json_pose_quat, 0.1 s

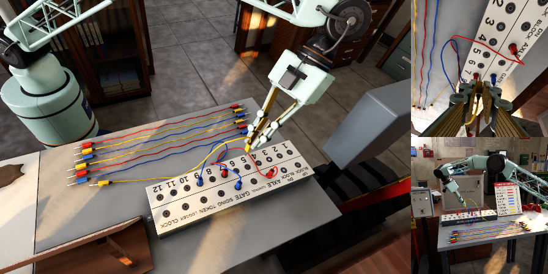R 662 -700 201, -49 -13 -86, 25 -97 0, 13. Base. Camera 361 -997 700, 27 56 -79, 93 -38 5
{"arm": {"position": [0.662, -0.700, 0.201], "rotation": [0.033, 0.957, 0.124, -0.261], "gripper": 0.013}, "base": [0.000, 0.000, 0.000]}

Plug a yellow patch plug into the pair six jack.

{"arm": {"position": [0.641, -0.707, 0.173], "rotation": [0.033, 0.958, 0.124, -0.257], "gripper": 0.000}}
